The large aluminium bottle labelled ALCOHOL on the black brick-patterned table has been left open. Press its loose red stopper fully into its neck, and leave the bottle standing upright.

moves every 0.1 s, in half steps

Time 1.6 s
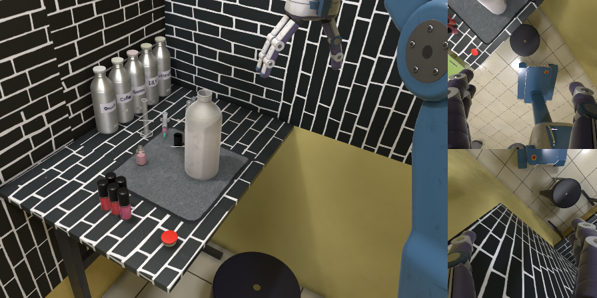C538 R646568448501600500404501472126t500425646i512574647m488574647e669538370 L539578415499600500596501527126t500575645i512426647m488426647e562536335

R502502492 L502500494t500499500i500501500m500501500
L496500492502508500500t500488500i500512500m500512500
R502500494 L488508491502520502500
L481512487504528502500t500489500i500511500m500511500
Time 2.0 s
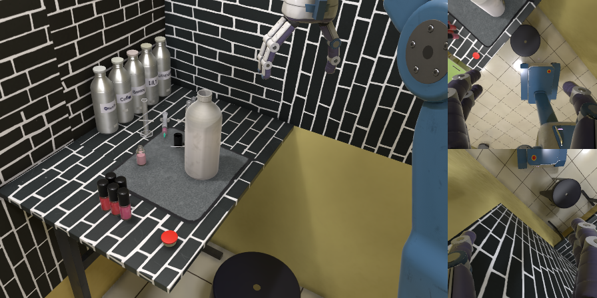C538 R646568448501600500404501472126t500425646i512574647m488574647e669538371 L537580415498600501598501519110t500564646i512437647m488437647e562536334

L479514487504530502500t500492499i500511499m500510499
L479514487504530502500t500494500i500511500m500511500
L481514489502532502500t500494500i500511500m500511500
L481514489502532502500t500494500i500511500m500512500
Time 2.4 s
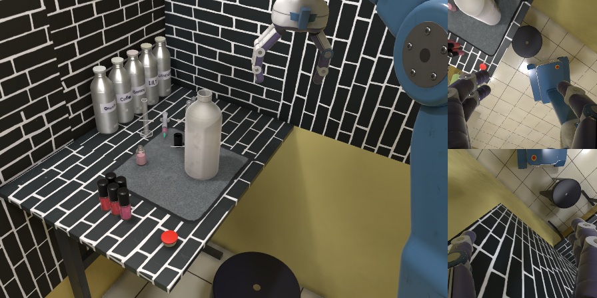C538 R646568448501600500404501472126t500425646i512574647m488574647e669538371 L533583413498600503600502496091t500557646i512449647m488449647e559535331

L479514487504532504500t500493500i500505500m500505500
L479512485504530504500t500492500i500505500m500505500
L479512487502530504500t500492500i500503500
L479512487502532504500t500499500i500505500m500505500
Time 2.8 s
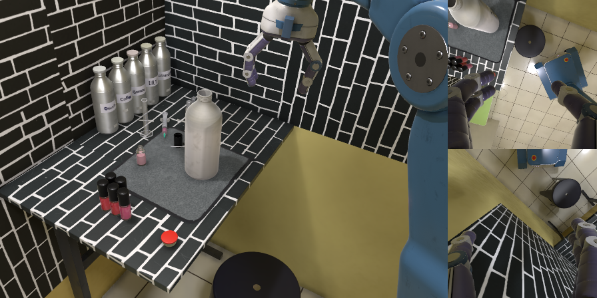C538 R646568448501600500404501472126t500425646i512574647m488574647e669538371 L528586411497600506597505474076t500548646i512455647m488454647e557534328

L479514489502530504500t500489500i500513499m500513499
L479514489502530504500t500498500i500501500m500501500
L479514487502530504500t500492500i500504500m500504500
L481512487502532504500t500502499i500494500m500494500
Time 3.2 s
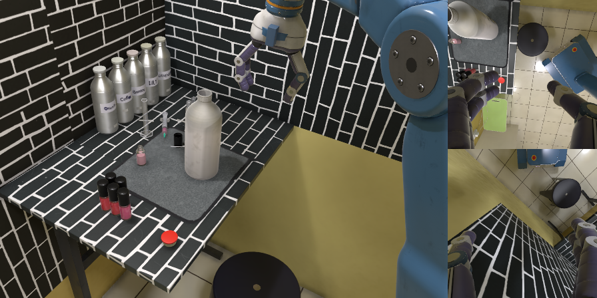C538 R646568448501600500404501472126t500425646i512574647m488574647e669538371 L523589410496600508588507453066t500543646i512460647m488460647e554534325

L483512487502532504500t500502500m500496500
L483512487502530504500
L479514489502530506500
L477514489502530506500
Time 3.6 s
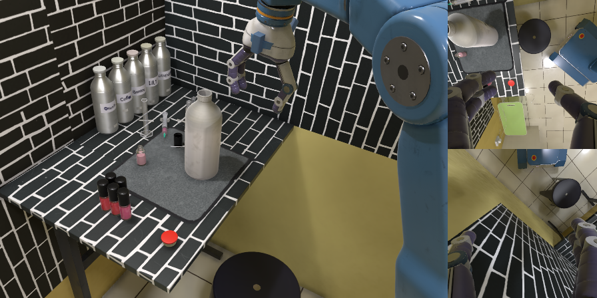C538 R646568448501600500404501472126t500425646i512574647m488574647e669538371 L520592409495599510577510437072t500546646i512456646m488456647e551534322

L479514489502530506500
L481514487502530506500
L481512487500530506500
L481512487500530506500
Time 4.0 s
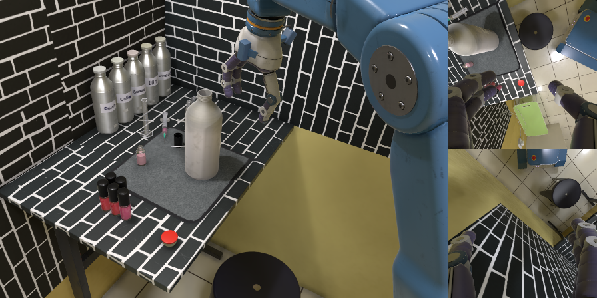C538 R646568448501600500404501472126t500425646i512574647m488574647e669538371 L514595408494599513558514420072t500546646i512456646m488456647e547534320

L481514489500530506500
L479512489500530506500
L479512489500530508500
L479512487500530508500
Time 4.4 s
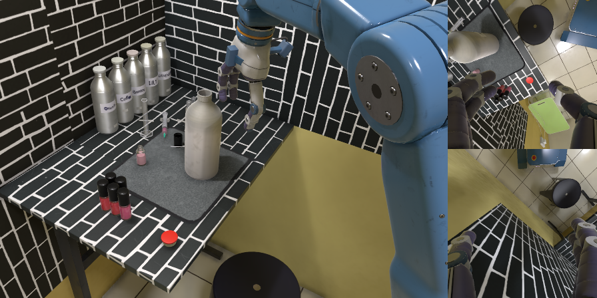C538 R646568448501600500404501472126t500425646i512574647m488574647e669538371 L510598406492599515539517409072t500546646i512456646m488456647e544535317

L479512487500530508500
L479512487500530506500
L479512487500530506500
L479512487500530508500
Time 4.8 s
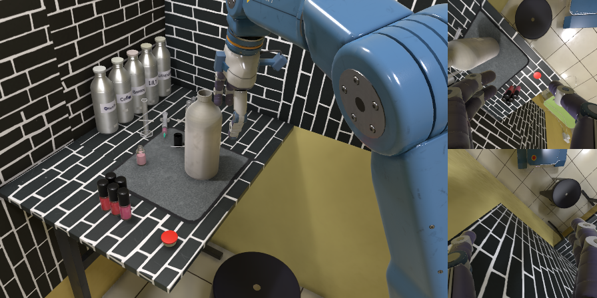C538 R646568448501600500404501472126t500425646i512574647m488574647e669538371 L506601405491598517520518404072t500546646i512456646m488456647e540536315

L481514485498530508500
L481514487498530508500
L479512487498530508500
L479512489498530508500
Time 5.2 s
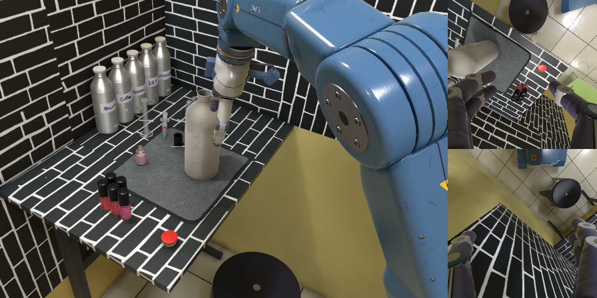C538 R646568448501600500404501472126t500425646i512574647m488574647e669538371 L501604404489598518495517402072t500546646i512456646m488456647e536537312

L477512487498530510500
L477514487498530510500
L479514487498530508500
L481514487498528508500
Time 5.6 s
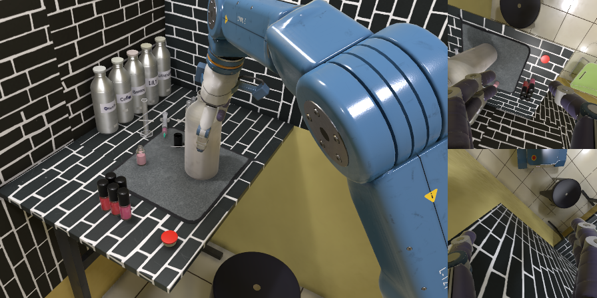C538 R646568448501600500404501472126t500425646i512574647m488574647e669538371 L497607403488597520472515405072t500546646i512456646m488456647e532539310

L479514485498530510500
L479512485498530510500
L479512485496530510500
L481512487496528508500
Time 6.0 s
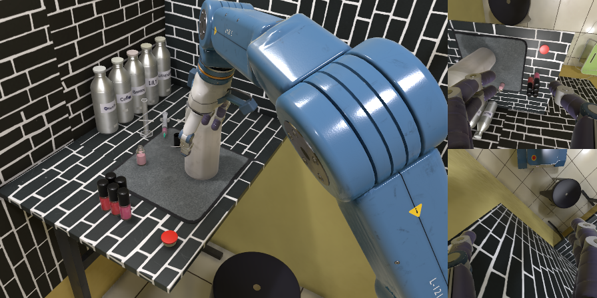C538 R646568448501600500404501472126t500425646i512574647m488574647e669538371 L493610401486597521453512412072t500546646i512456646m488456647e528541307

L481514487496528508500
L479514487496530510500
L477514485494528510500
L479512483494528510500
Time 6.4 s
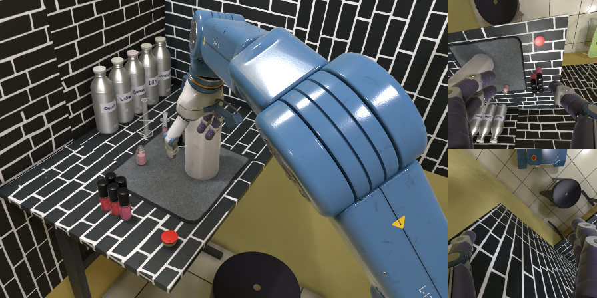C538 R646568448501600500404501472126t500425646i512574647m488574647e669538371 L488613400484596521433505426072t500546646i512456646m488456647e524544305

L479512485494528510500
L485510487496522508500
L494504490
L500500492500502500500
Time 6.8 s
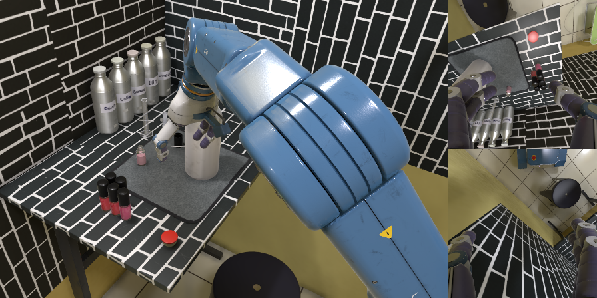C538 R646568448501600500404501472126t500425646i512574647m488574647e669538371 L486615399482596521424501435072t500546646i512456646m488456647e522546304

hold
hold
L500512492
L498538492
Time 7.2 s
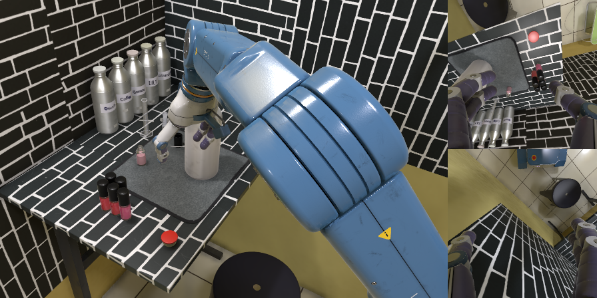C538 R646568448501600500404501472126t500425646i512574647m488574647e669538371 L486617399482596522424501435072t500546646i512456646m488456647e521546304

L498558490502500500500
L497568488
L497564484502500502500
L497562482
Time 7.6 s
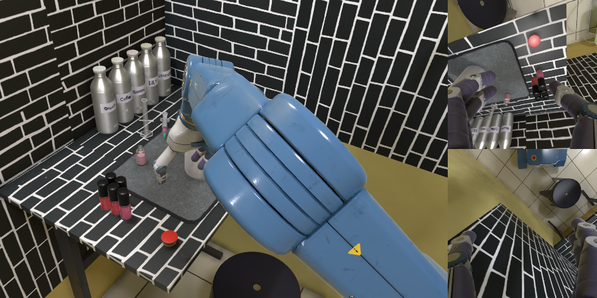C538 R646568448501600500404501472126t500425646i512574647m488574647e669538371 L485630398482595523424501435072t500546646i512456646m488456647e515552303

L499558480
L497558478500498500500
L497554478
L497552478500500502500
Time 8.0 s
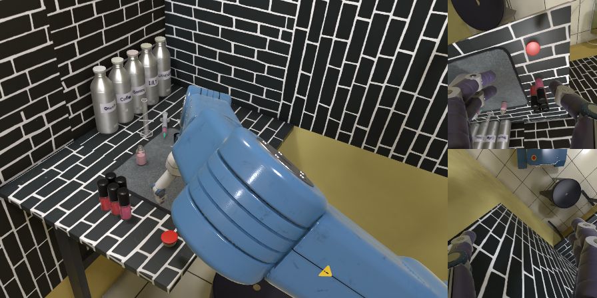C538 R646568448501600500404501472126t500425646i512574647m488574647e669538371 L484641396481595524424501435072t500546646i512456646m488456647e509559301

L499548478500500502500
L499546478502500502500
L499544478
L499546476
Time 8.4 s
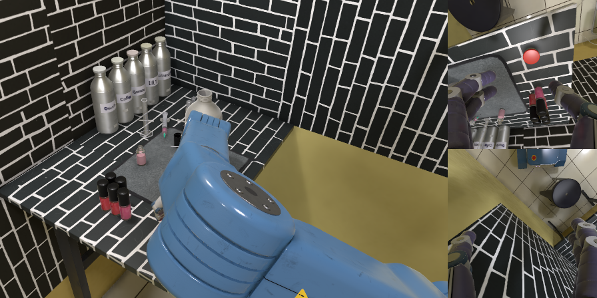C538 R646568448501600500404501472126t500425646i512574647m488574647e669538371 L484652394480595525424501435072t500546646i512456646m488456647e504566299

L499542472500498502500
L499538470502498502500
L499534468502500502500
L499530468
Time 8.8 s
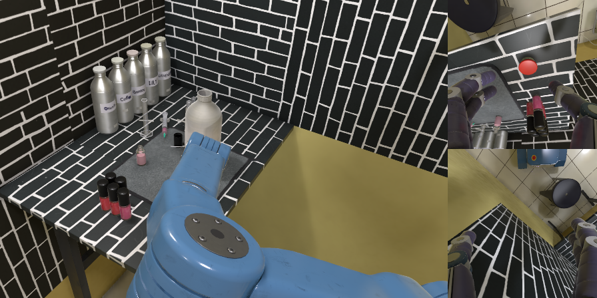C538 R646568448501600500404501472126t500425646i512574647m488574647e669538371 L483660392478594526424501435072t500546646i512456646m488456647e499576295

L499520470500500502500
hold
hold
hold
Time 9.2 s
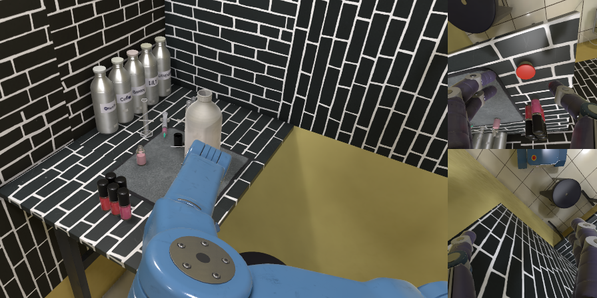C538 R646568448501600500404501472126t500425646i512574647m488574647e669538371 L483662391478594527424500435072t500546646i512456646m488456647e497581293

hold
hold
L499496478
hold
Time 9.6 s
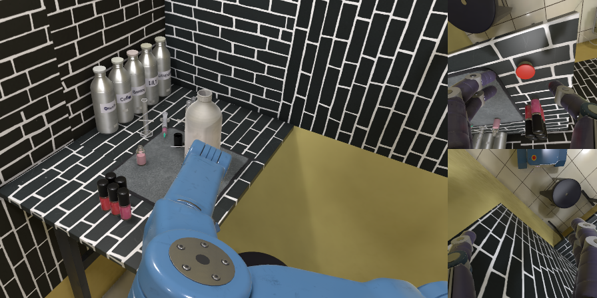C538 R646568448501600500404501472126t500425646i512574647m488574647e669538371 L483661391478594527424501435072t500546646i512456646m488456647e497581293

hold
hold
hold
L495510484496500496500t500489499i500511500m500511500
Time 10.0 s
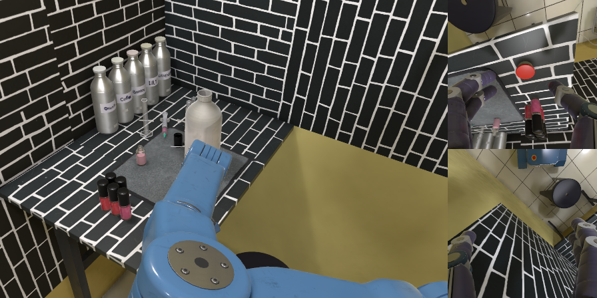C538 R646568448501600500404501472126t500425646i512574647m488574647e669538371 L483662391478594527424501435072t500546646i512456646m488456647e497582293

L491520488494500492500t500493499i500506500m500506500
L490524490492500492500t500497500i500504500m500504500
L490522490494500494500t500495500i500505500m500505500
L492518490494500494500t500489499i500508499m500509499
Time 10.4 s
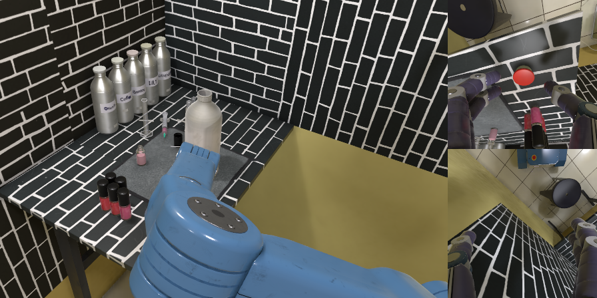C538 R646568448501600500404501472126t500425646i512574647m488574647e669538371 L481667392482596522424501435057t500538645i512464646m488464647e499575300

L491516488496498494500t500496500i500504500m500504500
L494516490496500496500t500491498i500507499m500508499
L494516490496500496500t500502501i500499501m500499501
L496514490496500496500
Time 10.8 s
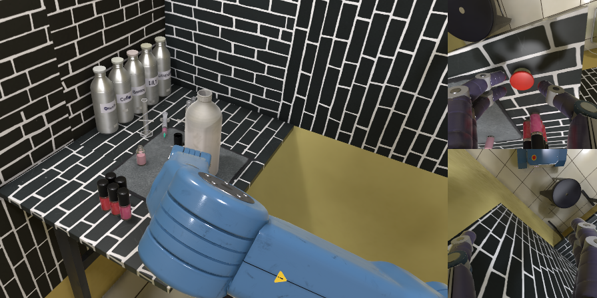C538 R646568448501600500404501472126t500425646i512574647m488574647e669538371 L480671392485597519424501435045t500531645i512469646m488470646e500572306

L497514488t500504501
L499512488498500498500m500498500
L499510488
L499506488
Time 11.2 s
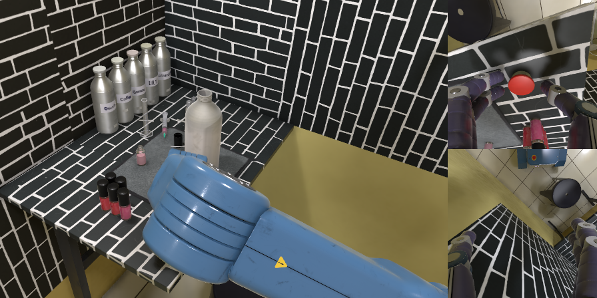C538 R646568448501600500404501472126t500425646i512574647m488574647e669538371 L479674393486597518424501435050t500534645i512467647m488467647e501572310

L499504488500498498500
hold
hold
hold
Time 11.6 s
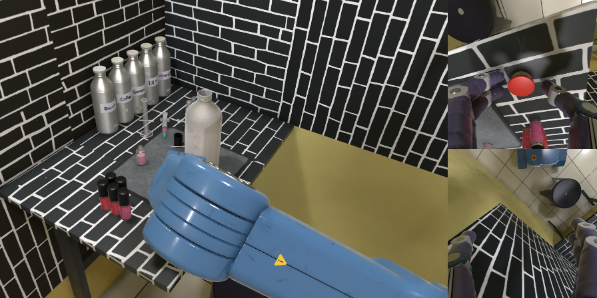C538 R646568448501600500404501472126t500425646i512574647m488574647e669538371 L479675393486597518424501434050t500534645i512467647m488467647e501572310

Lt500495500i500505500m500505500
L501498488498500500500
Lt500495500i500505500m500505500
Lt500495500i500505500m500506500
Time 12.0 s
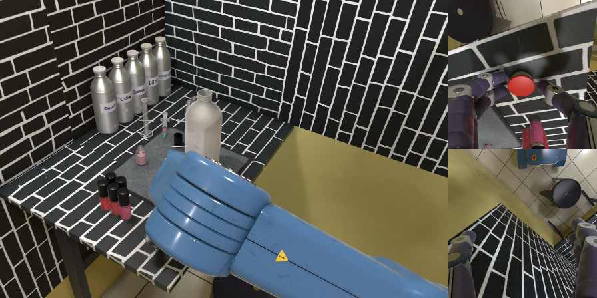C538 R646568448501600500404501472126t500425646i512574647m488574647e669538371 L479675393486598517424501435041t500529646i512472647m488472647e501572311

Lt500495500i500505500m500506500
Lt500495500i500505500m500506500
Lt500495500i500505500m500506500
Lt500499500i500505500m500501500
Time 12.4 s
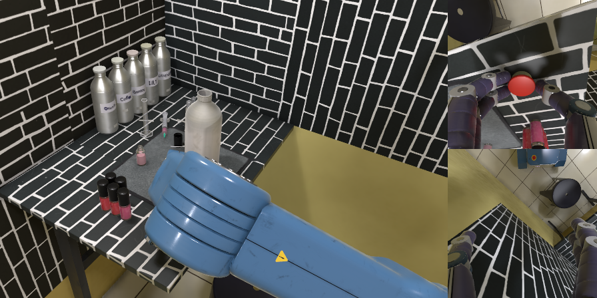C538 R646568448501600500404501472126t500425646i512574647m488574647e669538371 L479675393486598517424501435032t500525646i512476647m488477647e501572311

Lt500497499i500502499m500503499
Lt500493498i500505498m500505498
Lt500488496i500507497m500509497
Lt500488496
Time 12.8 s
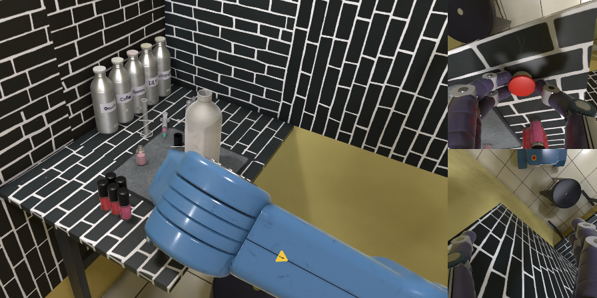C538 R646568448501600500404501472126t500425646i512574647m488574647e669538371 L479675393486598517424501435030t500525646i512477646m488477647e501572311

Lt500488496i500508498
L501496486
Re486522545 L501492486m500509498e514482549
L501486486e514476549
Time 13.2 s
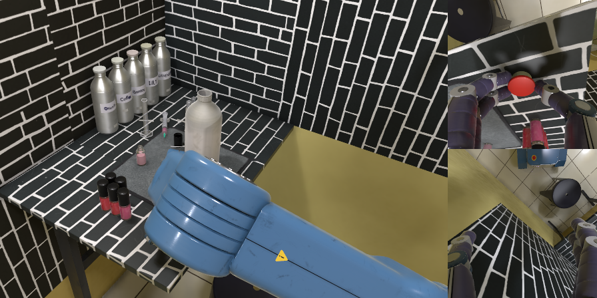C538 R646568448501600500404501472126t500425646i512574647m488574647e669538370 L479674393486597517424501435029t500524645i512477646m488477647e501571311

Re488508541 L503482486e516472551
Re488506539 L503478486e516468549
R502502494e490500539 L501472486e516464549
Re490494539 L501468486e516460549
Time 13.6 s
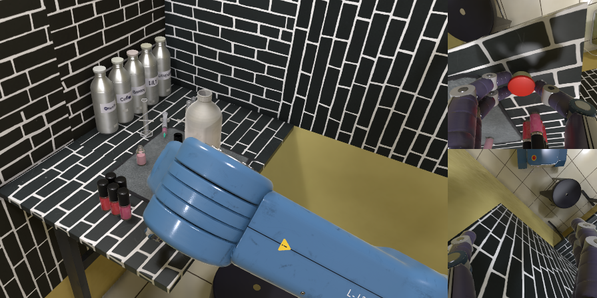C538 R646568448501600500404501472126t500425646i512574647m488574647e670533368 L479669393486597517424501435029t500524645i512477646m488477647e501567311

Re490490539 L501466486e516456551
R502500496e490486539 L501462486e516452551
Re488484539 L501460486e516450551
Re488480539 L501458486e516446551
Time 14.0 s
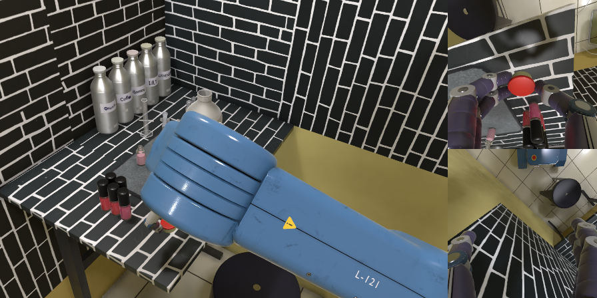C538 R646568448501600500404501472126t500425646i512574647m488574647e671524366 L479662393486597517424501435029t500524645i512477646m488477647e501560311

Re488480539 L503456486e516446553
Re488480541 L503454486e516444551
Re488480543 L501452484e516444551
Re488480545 L501452484e516442551
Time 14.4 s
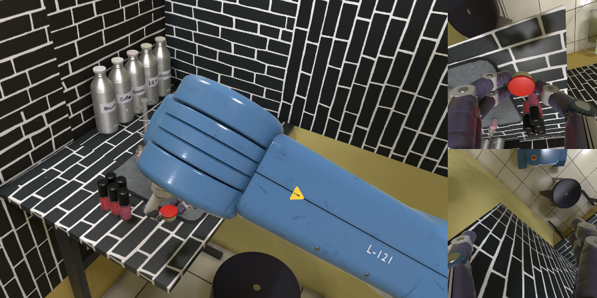C538 R646568448501600500404501472126t500425646i512574647m488574647e671515365 L479653393486597517424501435029t500524645i512477646m488477647e501552310

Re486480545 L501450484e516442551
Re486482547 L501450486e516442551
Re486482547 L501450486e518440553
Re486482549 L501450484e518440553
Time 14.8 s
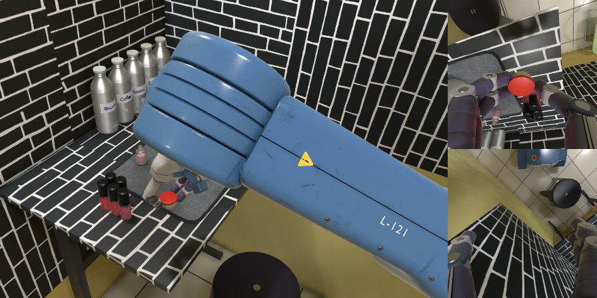C538 R646568448501600500404501472126t500425646i512574647m488574647e671506364 L479643393486597517424501435029t500524645i512477646m488477647e501543310

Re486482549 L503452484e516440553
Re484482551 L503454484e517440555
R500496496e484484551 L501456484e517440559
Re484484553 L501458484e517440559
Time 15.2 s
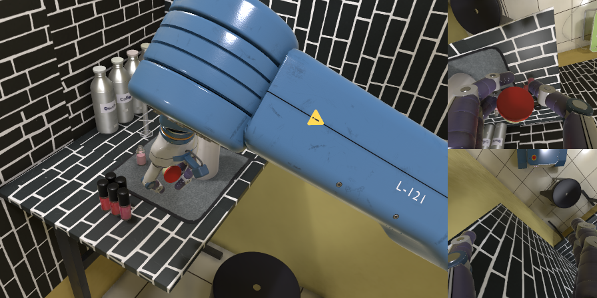C538 R646568448501600500404501472126t500425646i512574647m488574647e671497365 L479634393486597517424501435014t500515642i512483645m488484645e501534309

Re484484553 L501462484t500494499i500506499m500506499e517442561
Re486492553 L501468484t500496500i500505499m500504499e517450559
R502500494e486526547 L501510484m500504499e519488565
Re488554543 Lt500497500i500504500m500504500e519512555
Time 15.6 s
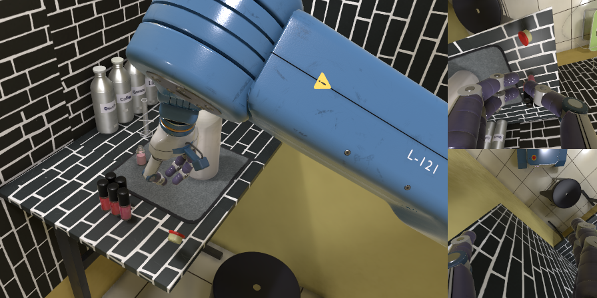C538 R646569447501600500404501472126t500425646i512574647m488574647e671491366 L479633393486598517424501435005t500511642i512488644m488489644e500528311

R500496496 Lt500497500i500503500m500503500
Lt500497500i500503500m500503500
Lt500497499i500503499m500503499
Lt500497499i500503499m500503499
